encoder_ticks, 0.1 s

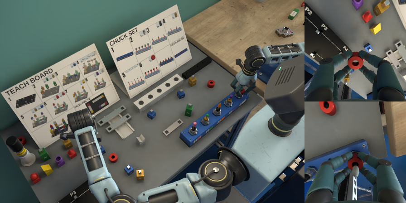R joints 70 84 -75 141 85 -89 167, 317 -264 89, 0 0 -100, -34 -94 0, 11, tips 19 -13 130, 19 14 130, -19 15 130, -19 -14 130. L joints 80 75 -72 92 -93 97 -24, 470 435 143, 1 0 -100, 76 -66 1, 13, tips 19 15 130, 19 -14 130, -19 -13 130, -19 14 131. Torso joints 724. Base. Camera -25 554 1119, 44 -37 -82, -64 -77 0
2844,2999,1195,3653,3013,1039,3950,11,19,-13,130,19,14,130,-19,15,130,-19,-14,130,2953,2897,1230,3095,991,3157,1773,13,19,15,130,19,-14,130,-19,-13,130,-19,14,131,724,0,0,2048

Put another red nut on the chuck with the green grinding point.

2844,3000,1195,3654,3012,1040,3949,0,18,-8,128,19,4,126,-19,4,127,-19,-4,126,2957,2891,1245,3217,1017,3182,2033,0,19,9,127,19,-2,126,-19,-3,126,-19,2,126,724,0,0,2048
